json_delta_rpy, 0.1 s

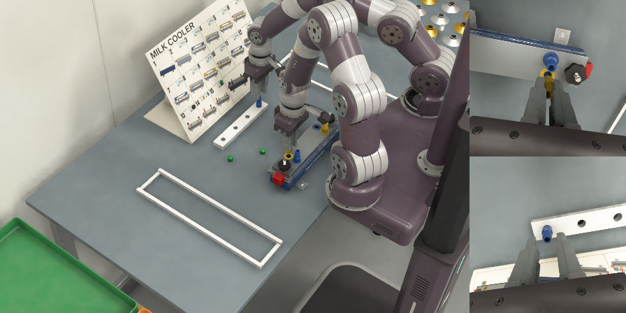R 529 -92 74, 0 0 -100, 0 100 0, 27. L 313 70 119, 0 0 -100, 0 100 0, 12. Base. Camera -336 1187 1445, 41 -55 -73, -80 -60 0

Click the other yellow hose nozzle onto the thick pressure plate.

{"left": {"position": {"x": 0.5, "y": 0.0, "z": -3.1}, "grip": 0.06}}
